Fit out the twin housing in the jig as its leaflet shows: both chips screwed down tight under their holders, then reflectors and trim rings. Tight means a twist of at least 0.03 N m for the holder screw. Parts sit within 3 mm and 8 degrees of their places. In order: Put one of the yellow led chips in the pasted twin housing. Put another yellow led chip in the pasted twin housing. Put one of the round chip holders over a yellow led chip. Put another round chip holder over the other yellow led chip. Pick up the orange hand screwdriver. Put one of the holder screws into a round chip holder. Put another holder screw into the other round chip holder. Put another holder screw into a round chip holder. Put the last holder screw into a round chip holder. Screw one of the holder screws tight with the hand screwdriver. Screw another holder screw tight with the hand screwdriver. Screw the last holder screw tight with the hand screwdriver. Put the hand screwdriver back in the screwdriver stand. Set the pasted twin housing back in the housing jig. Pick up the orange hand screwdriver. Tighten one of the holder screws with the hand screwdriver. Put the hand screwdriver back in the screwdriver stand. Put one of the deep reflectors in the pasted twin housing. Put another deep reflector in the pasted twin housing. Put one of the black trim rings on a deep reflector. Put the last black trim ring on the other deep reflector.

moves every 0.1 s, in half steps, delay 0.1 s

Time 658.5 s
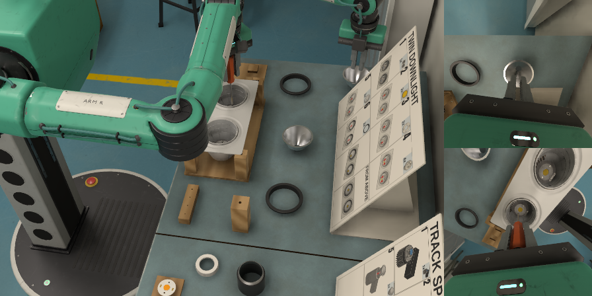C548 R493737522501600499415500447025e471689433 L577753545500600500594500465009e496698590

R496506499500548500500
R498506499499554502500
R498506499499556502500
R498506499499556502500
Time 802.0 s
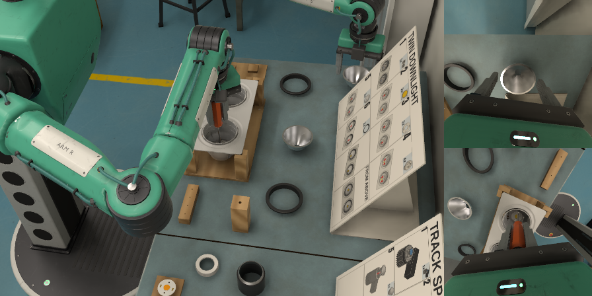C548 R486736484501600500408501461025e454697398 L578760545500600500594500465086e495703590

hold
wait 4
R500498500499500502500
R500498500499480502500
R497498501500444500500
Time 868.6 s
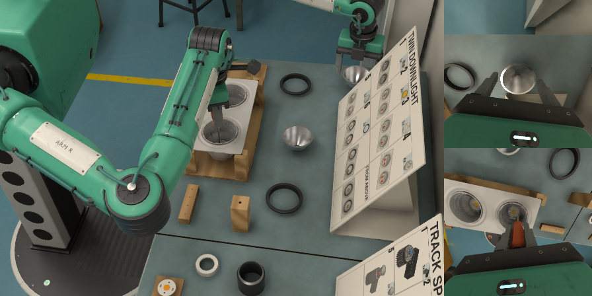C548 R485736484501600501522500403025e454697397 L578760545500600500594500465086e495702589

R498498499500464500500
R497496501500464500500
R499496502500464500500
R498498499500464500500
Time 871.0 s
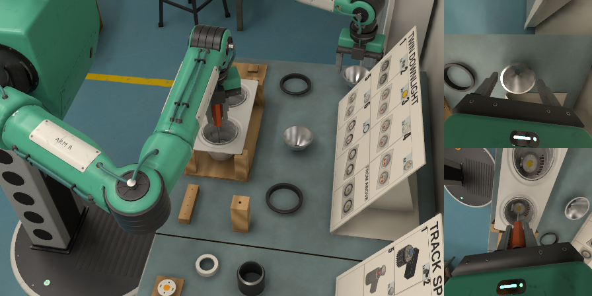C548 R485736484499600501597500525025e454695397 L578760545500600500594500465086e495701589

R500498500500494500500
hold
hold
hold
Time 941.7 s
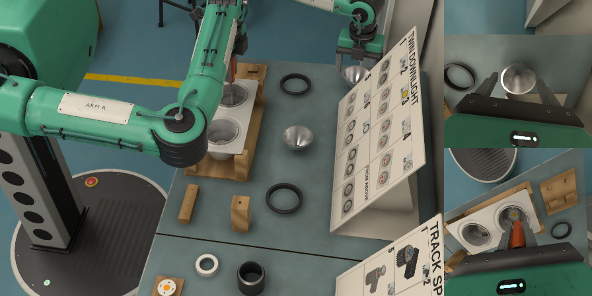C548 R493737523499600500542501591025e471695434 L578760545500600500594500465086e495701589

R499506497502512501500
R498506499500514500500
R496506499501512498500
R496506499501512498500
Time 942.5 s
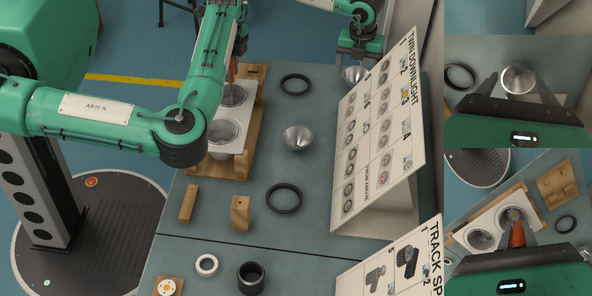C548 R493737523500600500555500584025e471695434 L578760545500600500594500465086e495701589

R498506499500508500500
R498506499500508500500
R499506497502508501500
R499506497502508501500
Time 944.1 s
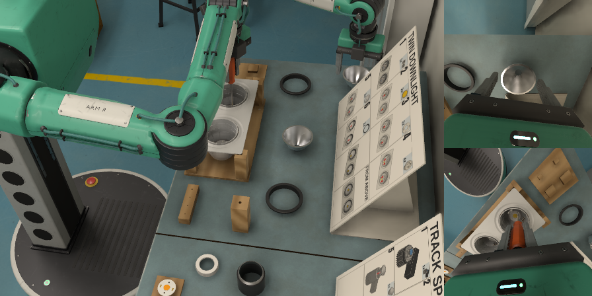C548 R493737523500600500571500570025e470696434 L578760545500600500594500465086e495701589

hold
R499508497500504500500
R499506497500504500500
hold
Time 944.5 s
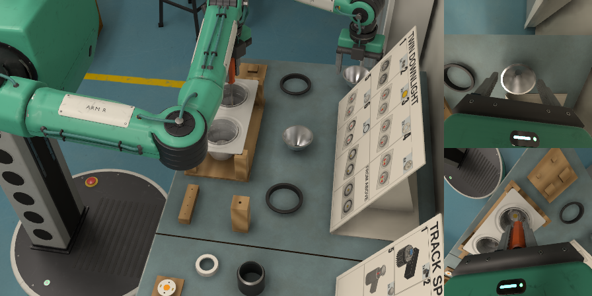C548 R493737523499600501574500568025e470697434 L578760545500600500594500465086e495701589

R498506499498504499500
hold
R499508497500504500500
hold
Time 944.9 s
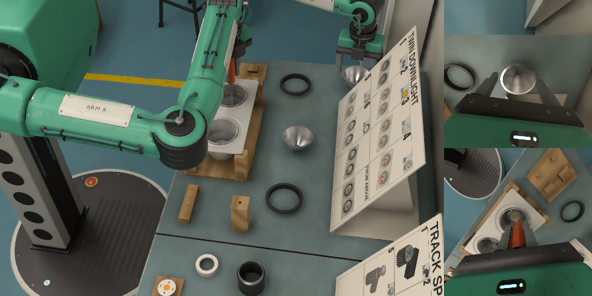C548 R493737523499600500575500566025e470696434 L578760545500600500594500465086e495701589

R499506497
R498506499498502499500
R498506499498504499500
hold
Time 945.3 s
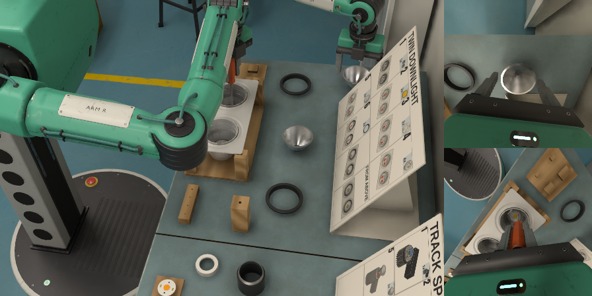C548 R493737523499600501576500565025e470697434 L578760545500600500594500465086e495701589

R497506497501508498500
R497506497501514498500
R499508497500514500500
R499506497500510500500
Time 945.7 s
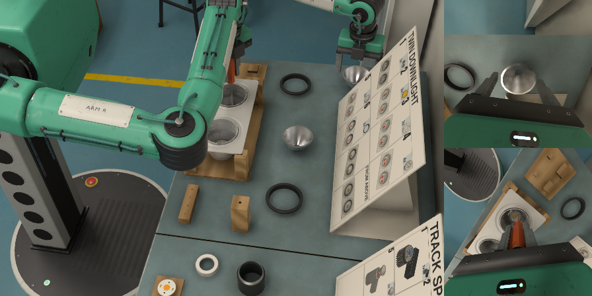C548 R493737523500600501579500561025e470697434 L578760545500600500594500465086e495701589

R499506497500508500500
R499506497500506500500
R498506499498506499500
R498508499498506499500
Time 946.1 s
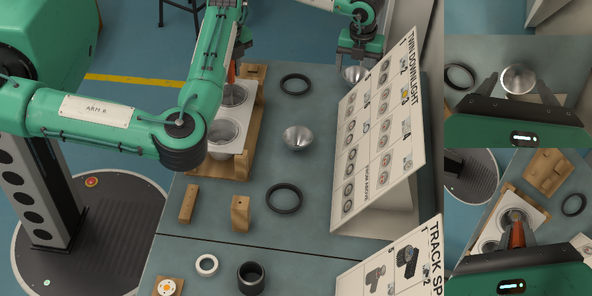C548 R493737523500600501583500556025e470697434 L578760545500600500594500465086e495701589

R499506497500506500500
R499506497500506500500
R499506497500508500500
hold
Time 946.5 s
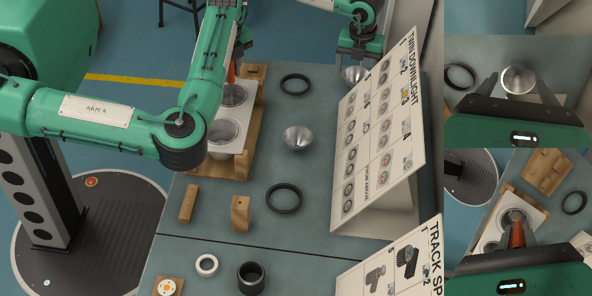C548 R493737523500600501585500553025e470697434 L578760545500600500594500465086e495701589

R499508497500506500500
R499508497500508500500
R499506497500512500500
R498506499498514499500
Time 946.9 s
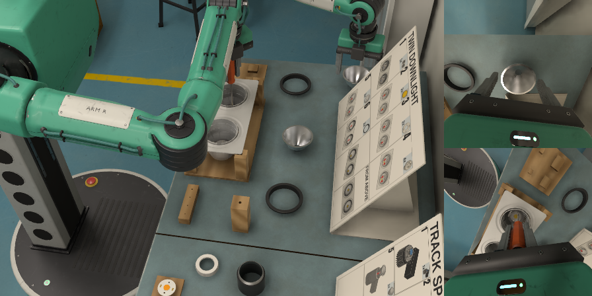C548 R493737523500600501587500549025e470697434 L578760545500600500594500465086e495701589

R498506499498516499500
R499508497500518500500
R499508497500514500500
R499506497500510500500
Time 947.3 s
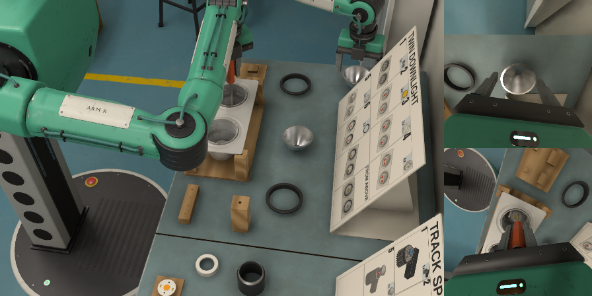C548 R493737523500600501592500540025e470698434 L578760545500600500594500465086e495701589

R498498499500498500500
hold
hold
hold
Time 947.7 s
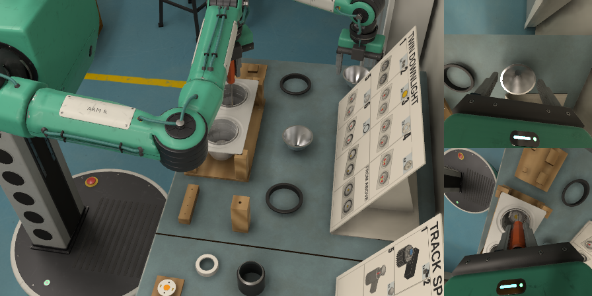C548 R493737523499600501592501539025e470698434 L578760545500600500594500465086e495701589

hold
R498498499500498500500
R498498499500496500500
R498498499500496500500
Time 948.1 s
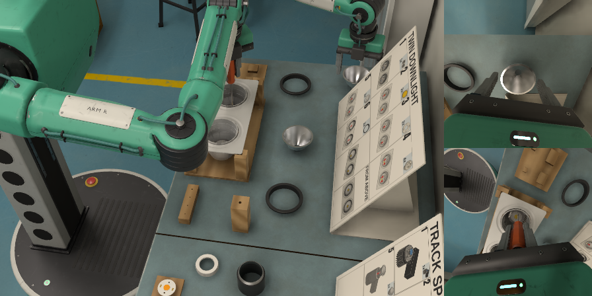C548 R493737523499600501592500539025e470698434 L578760545500600500594500465086e495701589

R496498499501496498500
R496498499501496498500
R499498497502494501500
hold
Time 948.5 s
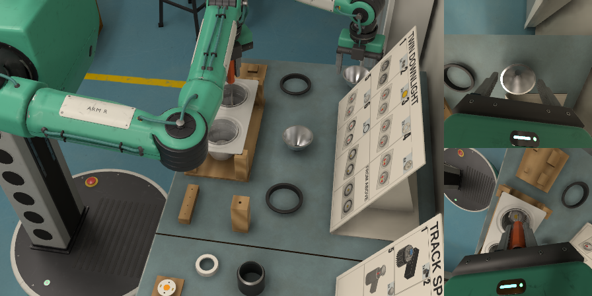C548 R493737523500600501591500542025e470698434 L578760545500600500594500465086e495701589

R498496499500496500500
R496496500499496497500
R496496499501494498500
R498496499500494500500
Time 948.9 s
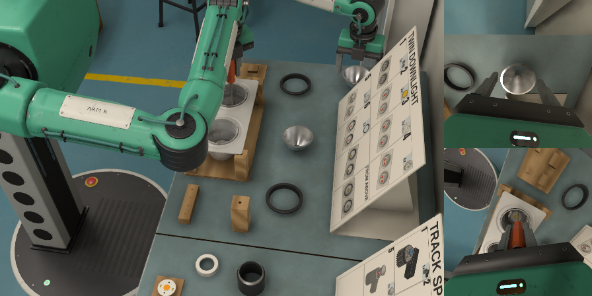C548 R493737523500600501589500545025e470697434 L578760545500600500594500465086e495701589

hold
R498496499500498500500
hold
hold
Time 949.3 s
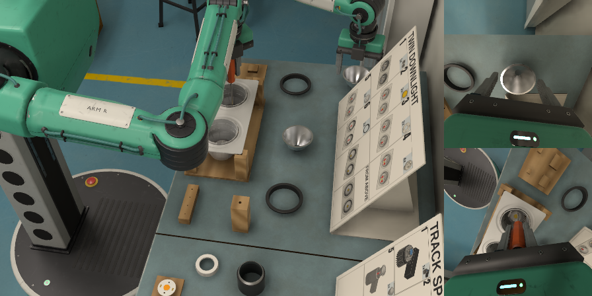C548 R493737523499600501588500548025e470697434 L578760545500600500594500465086e495701589

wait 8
R497498497
hold
hold
hold
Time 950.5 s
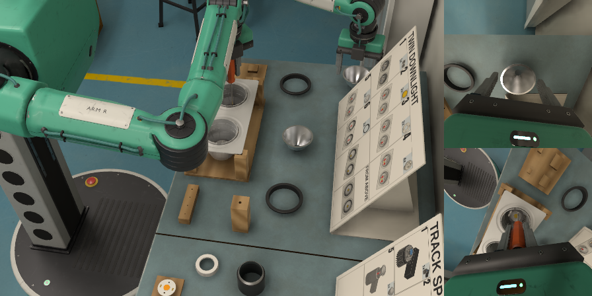C548 R493737523500600501588500548025e470697434 L578760545500600500594500465086e495701589

R498496499
hold
R498494499
R496492499
R496488499
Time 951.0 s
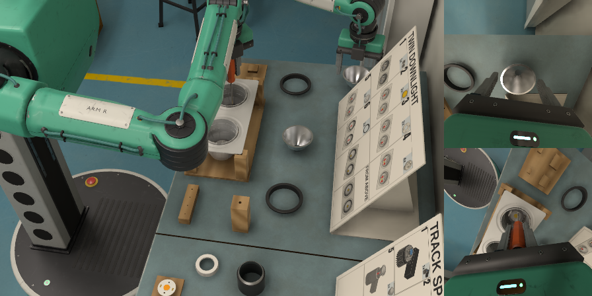C548 R493736523499600501588500548025e470697434 L578760545500600500594500465086e495701589

R498486499
R498488499
hold
hold
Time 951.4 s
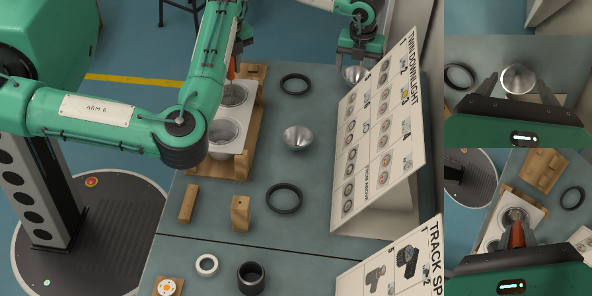C548 R493734523499600501588500548025e471696434 L578760545500600500594500465086e495701589

hold
R496484499e503484499 Le502510490
R496470499e503462497
R499458497
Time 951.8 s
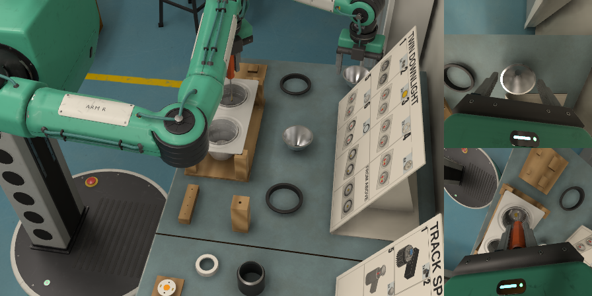C548 R493732523500600501588500548025e471695434 L578761545500600500594500465086e495701589

R498452495e501464498
R497450486500496500500e497454490
R499450476500490500500e494444478
R500458461500482500500
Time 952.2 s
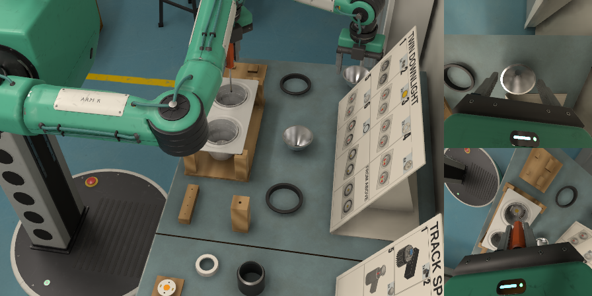C548 R493723521500600501587500550025e471685433 L578760545500600500594500465086e495702590

R500470446500476500500
R500482429500470500500
R503486420500468500500e474496434
R502492419500466500500e469478430
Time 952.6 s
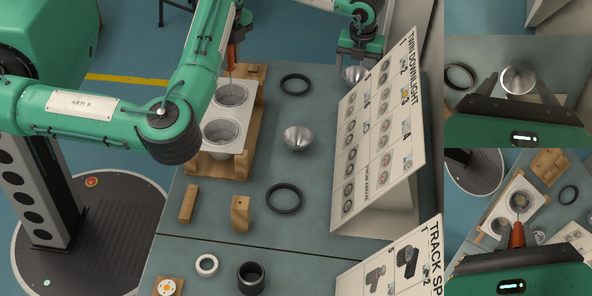C548 R494717509500600501576500565025e468680423 L578760545500600500594500465086e495701589

R499496420500466500500e467478431
R500496418500466500500
R499502416500464500500
R502498413500464500500
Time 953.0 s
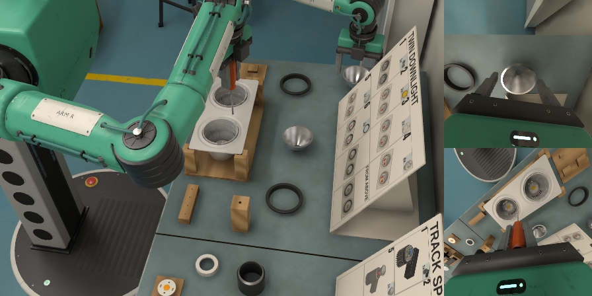C548 R494717492499600501557500582025e461677408 L577760545500600500594500465086e495701589

R500498416498464499500
R500498416498464499500e459506445
R499498420498464499500
R502496419500466500500
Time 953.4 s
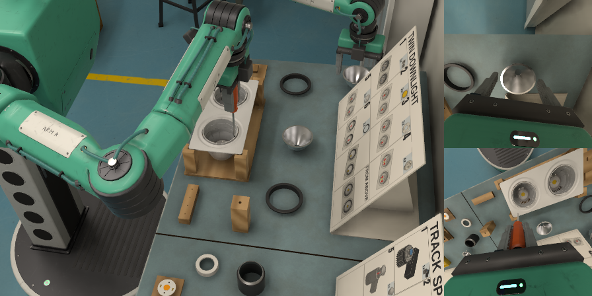C548 R495717473500600500533500594025e452679395 L578760545500600500594500465086e495702590

R503496420500466500500
R502498419500466500500
R502498423498468499500e460504461
R501500427498470499500
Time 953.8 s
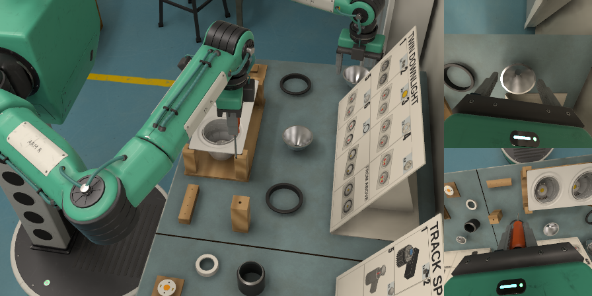C548 R496716456500600501508500600025e443682385 L578760545500600500594500465086e495702590

R502502430500470500500
R502504434500472500500
R502506441500476500500
R499508452498486499500
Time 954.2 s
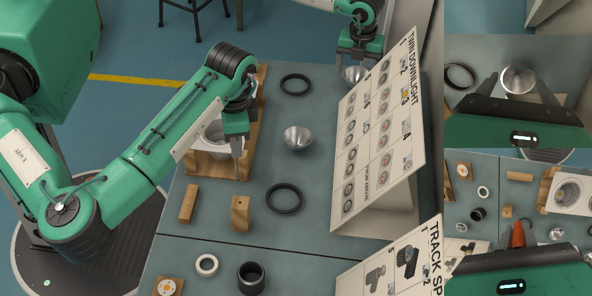C548 R497718442500600500487500599025e435683377 L578760545500600500594500465086e495703590

R499512463498494499500e480504486
R499518474 Le501494487
R498522482e490510492
R497516490
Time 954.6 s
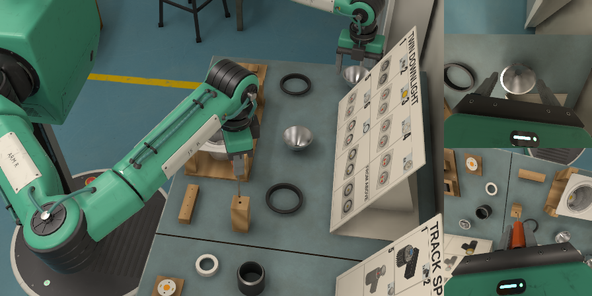C548 R497721434500600500482500598025e430684373 L578760545500600500594500465086e495703590

hold
hold
hold
hold
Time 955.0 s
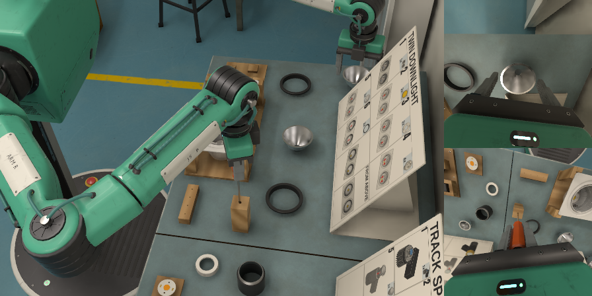C548 R497723433500600500482500598025e429685373 L578760545500600500594500465086e495702589

hold
R499496504
hold
hold
hold
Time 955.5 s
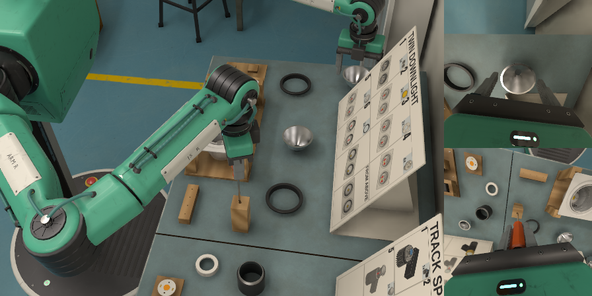C548 R497723433500600500482500598025e429685373 L578760545500600500594500465086e495702589

hold
hold
R498498499
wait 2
R497500501
R497502501
R497504501
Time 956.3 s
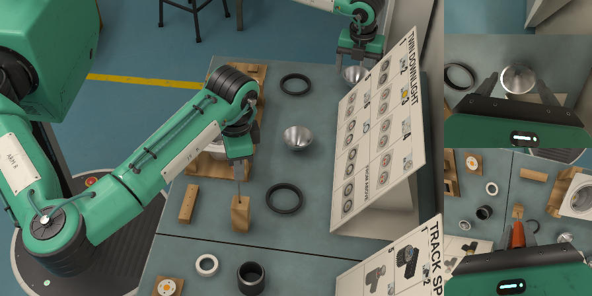C548 R497723433500600500482500598025e429685373 L578760545500600500594500465086e495702589

R497502501
R497504501
R497506501
R499498502
